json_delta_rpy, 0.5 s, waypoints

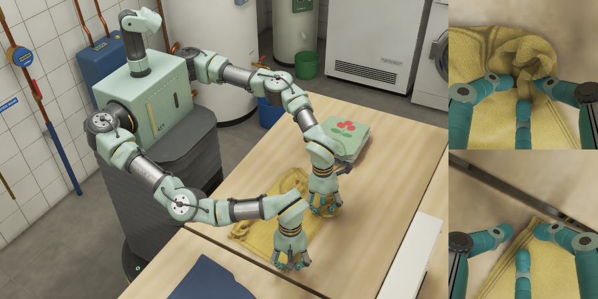R 661 -181 819, 1 0 -100, -100 4 -1, 28, tips 0 -22 147, 19 11 146, -19 11 146. L 654 51 821, 7 0 -100, 100 -4 7, 27, tips 0 22 146, 18 -11 147, -19 -11 147. Base. Camera 1004 -841 1900, -47 59 -65, 82 56 -9

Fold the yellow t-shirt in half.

{"right": {"position": {"x": 0.0, "y": -0.1, "z": 0.0}, "thumb": {"thumb_x": 0.0, "thumb_y": -0.8, "thumb_z": -0.2}, "index": {"index_x": 0.4, "index_y": -0.3, "index_z": -0.2}, "middle": {"middle_x": -0.5, "middle_y": 0.3, "middle_z": 0.0}}, "left": {"position": {"x": 0.1, "y": 0.0, "z": 0.2}, "grip": 0.05, "thumb": {"thumb_x": 0.0, "thumb_y": -10.2, "thumb_z": 0.1}, "index": {"index_x": -10.2, "index_y": 5.7, "index_z": 0.2}, "middle": {"middle_x": 9.1, "middle_y": 5.2, "middle_z": 0.2}}}
